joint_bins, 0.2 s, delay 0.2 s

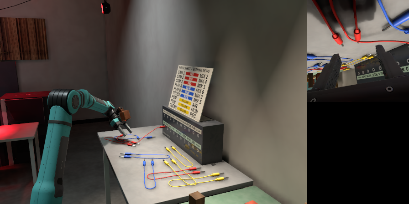R joints -70 21 91 -45 88 117, 455 637 70, 59 -44 -68, 61 80 0, 60. Camera 390 -941 604, 15 97 -20, 99 -15 -1

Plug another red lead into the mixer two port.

132 132 128 130 129 134 68
